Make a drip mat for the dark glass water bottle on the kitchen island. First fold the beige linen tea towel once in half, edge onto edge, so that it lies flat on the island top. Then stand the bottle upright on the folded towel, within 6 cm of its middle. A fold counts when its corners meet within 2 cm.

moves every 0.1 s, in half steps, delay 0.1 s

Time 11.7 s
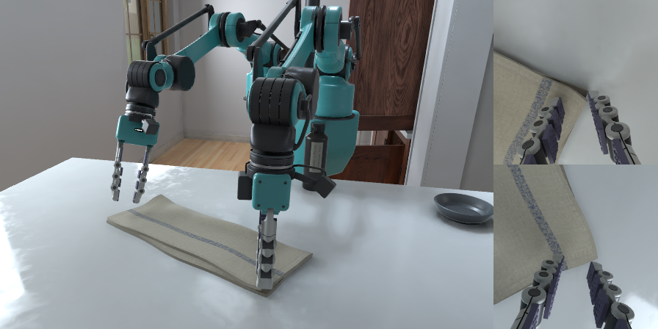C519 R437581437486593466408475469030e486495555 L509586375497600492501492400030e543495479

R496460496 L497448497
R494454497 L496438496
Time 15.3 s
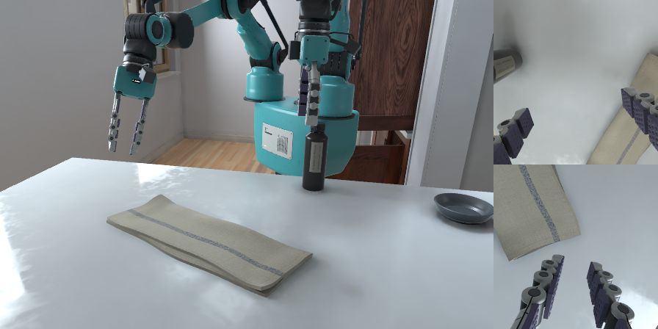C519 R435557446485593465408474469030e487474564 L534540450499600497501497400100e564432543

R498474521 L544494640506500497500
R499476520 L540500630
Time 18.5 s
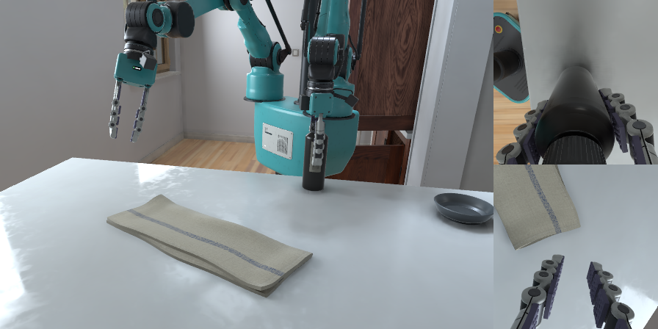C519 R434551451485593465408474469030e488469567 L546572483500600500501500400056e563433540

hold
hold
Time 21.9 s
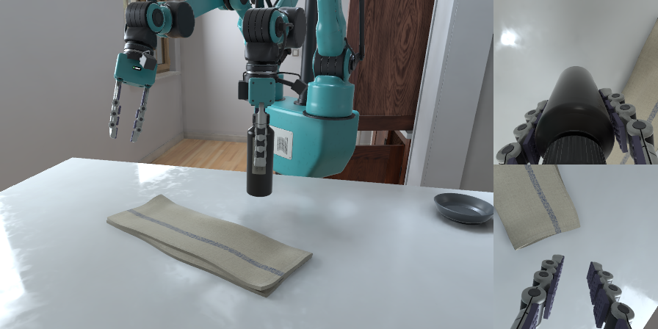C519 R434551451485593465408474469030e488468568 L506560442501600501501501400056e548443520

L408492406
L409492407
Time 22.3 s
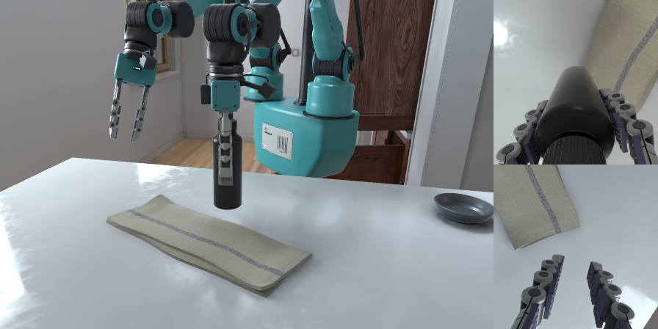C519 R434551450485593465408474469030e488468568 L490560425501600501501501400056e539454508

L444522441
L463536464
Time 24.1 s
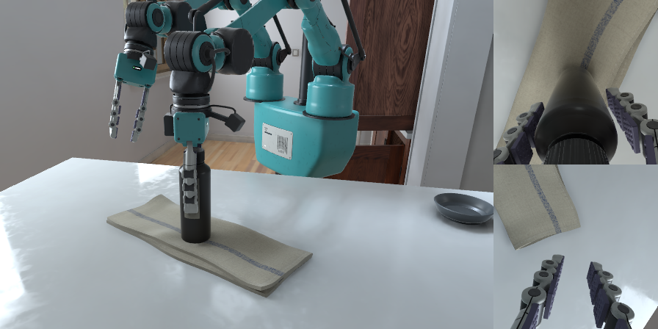C519 R435551451485593465408474469030e488468568 L477571412500600500501500400080e530471497

hold
L501494501
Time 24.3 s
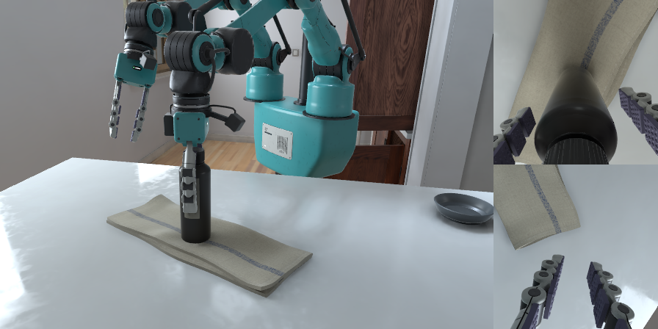C519 R434551451485593465408474469030e488468568 L477571412500600500501500400097e530471497

L501482504
L501466504
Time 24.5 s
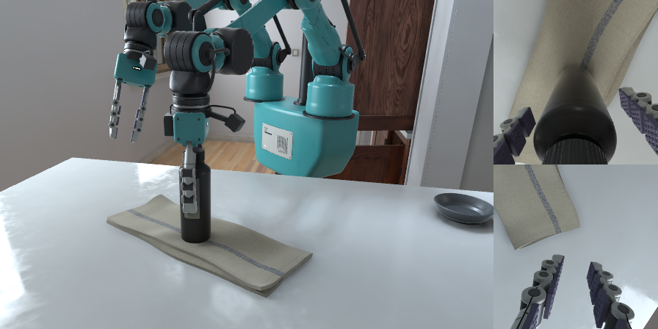C519 R434551450485593465408474469030e488468568 L477571412500600500501500400097e530471497

L501440504
L500418503
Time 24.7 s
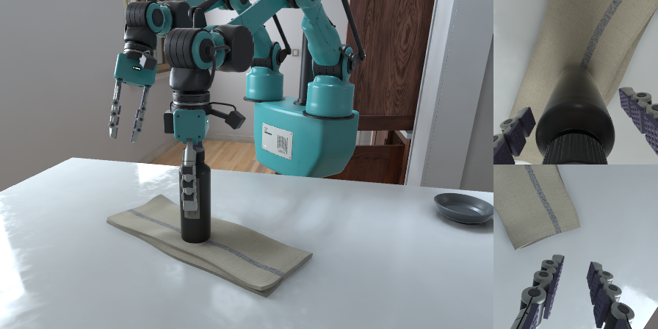C519 R434551450485593465408474469030e488468568 L478568412500600500501500400097e531469498

L500400503
L501390504
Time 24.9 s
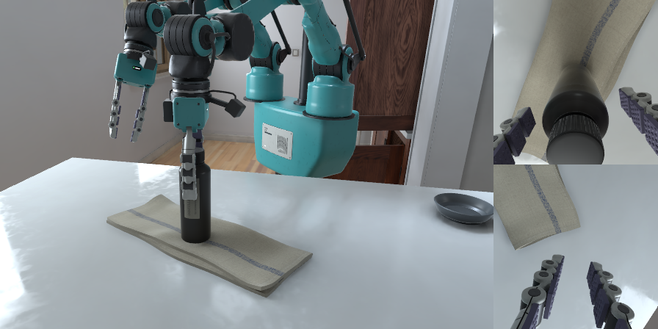C519 R434551451485593465408474469030e488468568 L477563412500600500501500400097e531468499

L504388510
L509392519
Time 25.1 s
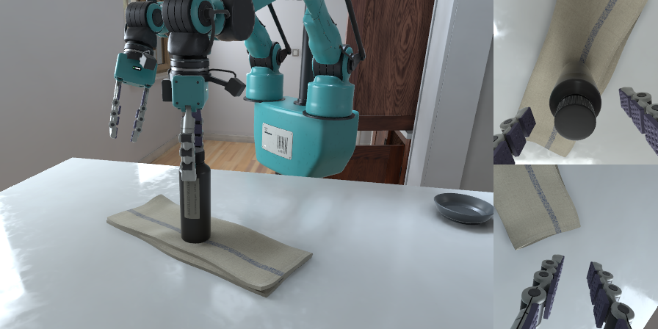C519 R434551451485593465408474469030e488468568 L477551412500600500501500400097e533463502

L519404534
L528418547
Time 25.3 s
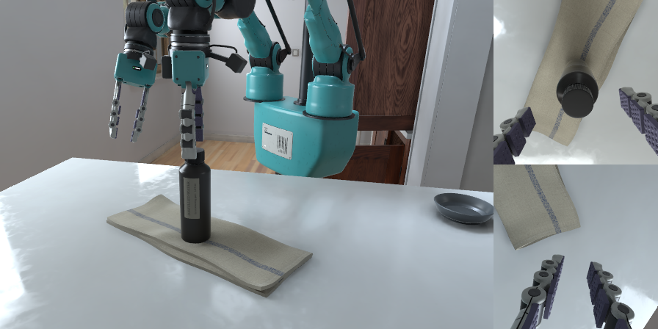C519 R434551450485593465408474469030e488468568 L478542413500600500501500400097e535459505

L531440550
L526460545
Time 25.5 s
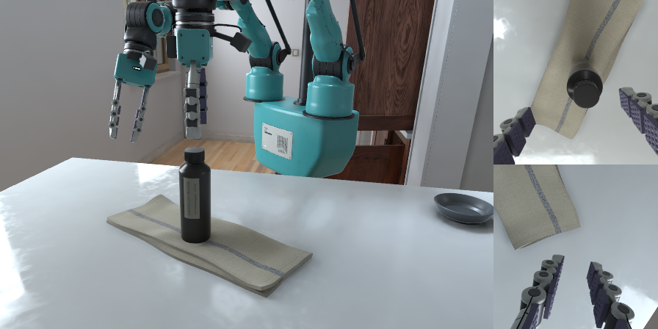C519 R434551450485593466408474469030e488468568 L480537416500600500501500400096e536456507

L515480527
hold
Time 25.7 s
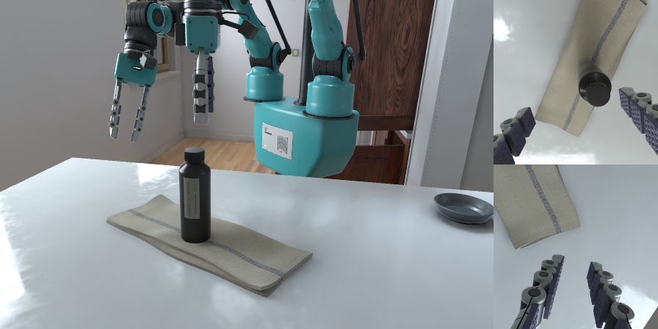C519 R435551451485593465408474469030e488468568 L483533421500600500501500400096e539451512

L501496504
hold
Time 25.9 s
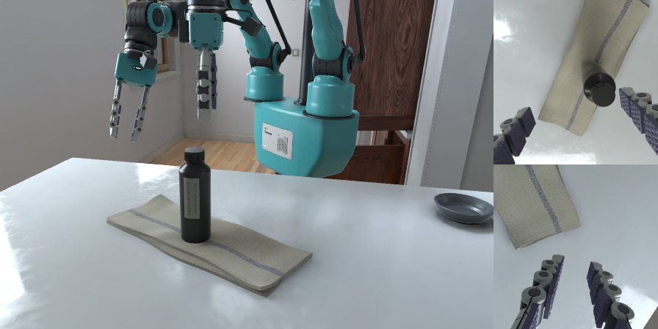C519 R435551451485593465408474469030e488468568 L483532421500600500501500400097e539451512

hold
hold
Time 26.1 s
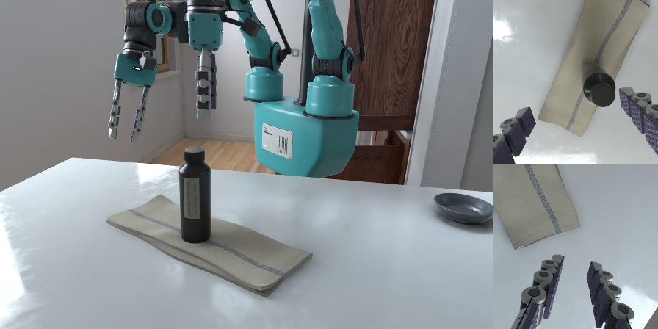C519 R434551450485593466408474469030e488468568 L483533421500600500501500400097e539451512

hold
hold
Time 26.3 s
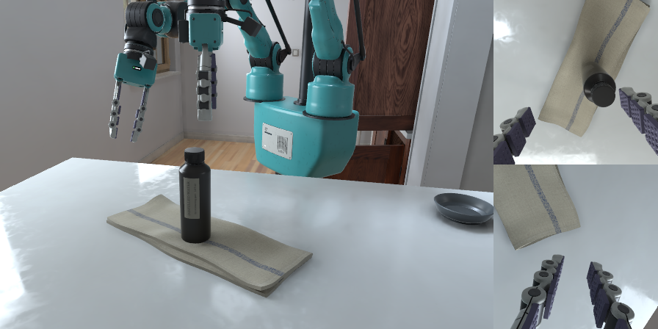C519 R435551451485593465408474469030e488468568 L484532421500600500501500400096e539451512

hold
hold
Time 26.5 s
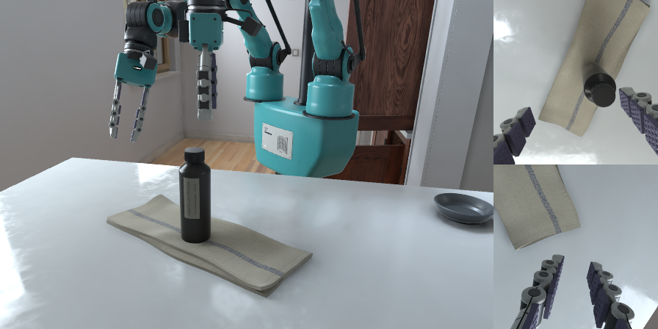C519 R434551451485593465408474469030e488468568 L484532421500600500501500400096e539451512

hold
hold
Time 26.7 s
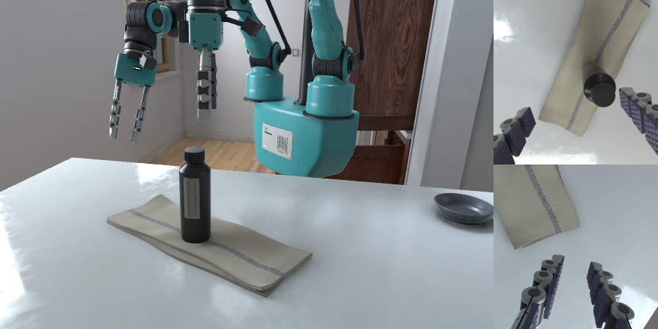C519 R434551450485593465408474469030e488468568 L483533421500600500501500400097e539451512

hold
hold
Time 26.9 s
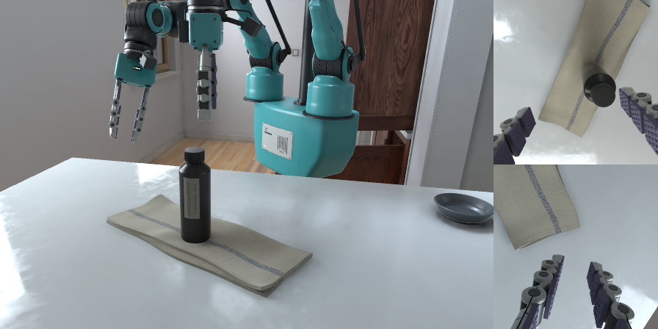C519 R434551451485593465408474469030e488468568 L483532421500600500501500400097e539451512

hold
hold
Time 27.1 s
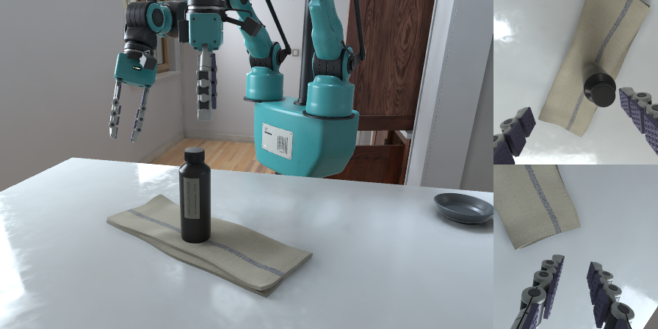C519 R434551451485593465408474469030e488468568 L483532421500600500501500400097e539451512

done
